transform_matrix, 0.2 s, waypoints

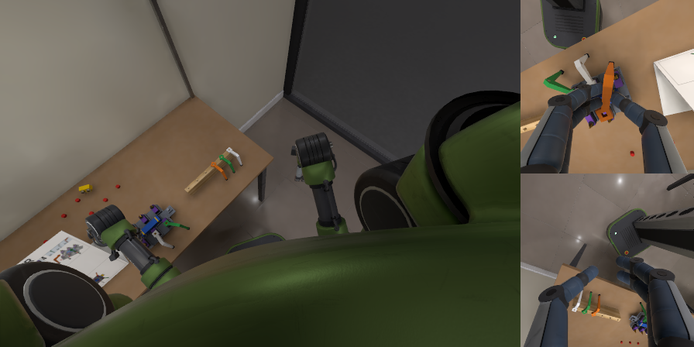R 316 -246 319, -13 2 -99, -88 45 12, 25, tips 0 -22 146, 12 21 147, -12 21 147. L 307 419 166, -7 -10 -99, -2 100 -9, 7, tips 0 12 145, 12 -12 147, -12 -13 146. Base. Camera 86 -17 1006, 36 -12 -93, -32 -95 0
right matrix: -0.449 -0.884 -0.128 0.316 -0.893 0.450 0.021 -0.246 0.039 0.123 -0.992 0.319; gripper: 0.025; thumb: 0.000 -0.022 0.146; index: 0.012 0.021 0.147; middle: -0.012 0.021 0.147
left matrix: -0.997 -0.022 -0.068 0.307 -0.016 0.995 -0.095 0.419 0.069 -0.094 -0.993 0.166; gripper: 0.007; thumb: 0.000 0.012 0.145; index: 0.012 -0.012 0.147; middle: -0.012 -0.013 0.146
base: 0.000 0.000 0.000

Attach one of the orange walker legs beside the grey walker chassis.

right matrix: -0.449 -0.884 -0.128 0.316 -0.893 0.450 0.021 -0.247 0.039 0.123 -0.992 0.319; thumb: 0.000 -0.022 0.145; index: 0.012 0.020 0.147
left matrix: -0.999 0.034 -0.014 0.268 0.035 0.998 -0.057 0.431 0.012 -0.058 -0.998 0.131; gripper: 0.000; thumb: 0.000 0.003 0.141; index: 0.012 -0.004 0.144; middle: -0.012 -0.007 0.144
base: 0.000 -0.001 -0.001
